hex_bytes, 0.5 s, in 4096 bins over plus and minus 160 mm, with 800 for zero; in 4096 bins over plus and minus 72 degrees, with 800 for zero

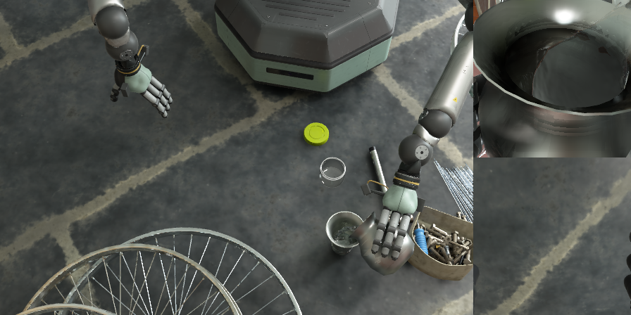R -332 1362 968, 0 100 0, 97 0 -25, 126, tips 0 -75 145, 23 74 147, 0 74 147, -23 74 147. L 275 1403 559, -30 53 -79, 22 85 49, 111, tips 0 69 144, 23 -54 147, 0 -61 147, -23 -57 147. Camera 1587, -5 86 50, 100 6 0

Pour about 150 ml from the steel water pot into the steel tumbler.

8008008008008008000008008008008008008008008008008008008008047E17EC8197E382D3BD800800800800800800800800800800800800
